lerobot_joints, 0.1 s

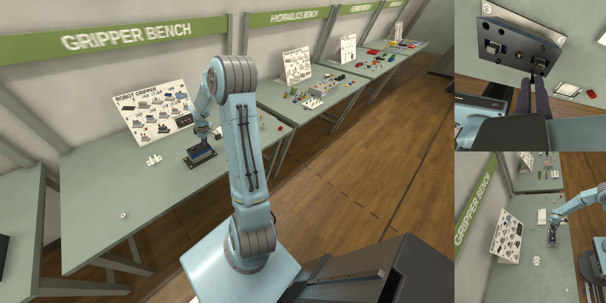R joints 26 31 15 107 -24 51 -51, 524 -128 119, -1 1 -100, 53 -85 -1, 7. Torso joints 458. Base. Camera 2 135 666, 54 -42 -73, -62 -78 0
{"j1.pos": 26.4, "j2.pos": 30.6, "j3.pos": 14.7, "j4.pos": 107.3, "j5.pos": -23.8, "j6.pos": 51.3, "j7.pos": -51.4, "grip.pos": 10, "t1.pos": 458.1, "forward.pos": 0.0, "left.pos": 0.0, "turn_left.pos": 0.0}

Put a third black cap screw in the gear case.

{"j1.pos": 26.2, "j2.pos": 31.1, "j3.pos": 14.5, "j4.pos": 107.6, "j5.pos": -23.7, "j6.pos": 50.2, "j7.pos": -50.9, "grip.pos": 0, "t1.pos": 458.1, "forward.pos": 0.0, "left.pos": 0.0, "turn_left.pos": 0.0}
